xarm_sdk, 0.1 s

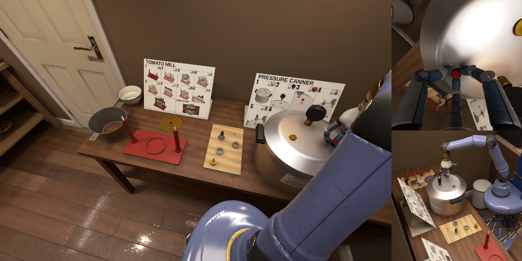R 453 -247 257, 0 0 -100, 93 36 0, 19, tips 0 -19 147, 13 8 146, -17 8 146. Base. Camera 14 168 734, 62 14 -78, 22 -98 0
arm.set_servo_cartesian([453.3, -246.8, 257.5, -179.9, 0.2, 111.2])
arm.set_gripper_position(116)
arm.move_thumb(0.0, -18.6, 146.9)
arm.move_index(13.5, 8.3, 146.3)
arm.move_middle(-16.6, 8.5, 146.4)
base.move(0.0, 0.0, 0.0)

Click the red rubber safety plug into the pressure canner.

arm.set_servo_cartesian([453.3, -246.8, 257.4, -179.9, 0.2, 111.2])
arm.set_gripper_position(154)
arm.move_thumb(0.0, -22.5, 146.9)
arm.move_index(17.9, 10.7, 146.3)
arm.move_middle(-20.0, 10.8, 146.4)
base.move(0.0, -0.1, 0.0)
